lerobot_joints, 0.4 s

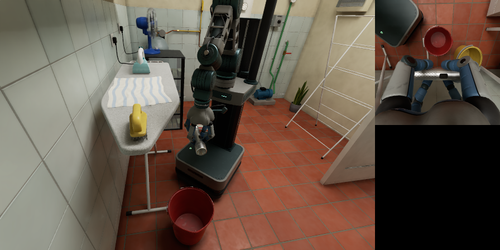R joints -33 23 27 123 0 30 10, 519 142 781, -1 0 -100, 100 -2 -1, 40, tips 0 -27 156, 25 0 156, 0 32 157, -29 0 156. Torso joints 543. Camera 1037 425 1229, -70 -46 -55, -58 82 4
{"j1.pos": -32.7, "j2.pos": 23.3, "j3.pos": 26.7, "j4.pos": 123.2, "j5.pos": 0.1, "j6.pos": 30.4, "j7.pos": 10.3, "grip.pos": 25, "thumb_x.pos": 0.0, "thumb_y.pos": -26.8, "thumb_z.pos": 156.0, "index_x.pos": 25.0, "index_y.pos": 0.0, "index_z.pos": 156.3, "middle_x.pos": 0.0, "middle_y.pos": 31.8, "middle_z.pos": 156.5, "ring_x.pos": -28.9, "ring_y.pos": 0.0, "ring_z.pos": 156.3, "t1.pos": 542.8}

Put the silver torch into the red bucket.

{"j1.pos": -31.9, "j2.pos": 22.5, "j3.pos": 41.4, "j4.pos": 120.9, "j5.pos": 0.0, "j6.pos": 17.6, "j7.pos": 10.3, "grip.pos": 15, "thumb_x.pos": 0.0, "thumb_y.pos": -11.9, "thumb_z.pos": 149.4, "index_x.pos": 1.0, "index_y.pos": 0.0, "index_z.pos": 144.3, "middle_x.pos": 4.0, "middle_y.pos": 6.8, "middle_z.pos": 145.5, "ring_x.pos": -4.0, "ring_y.pos": 0.0, "ring_z.pos": 144.8, "t1.pos": 542.9}
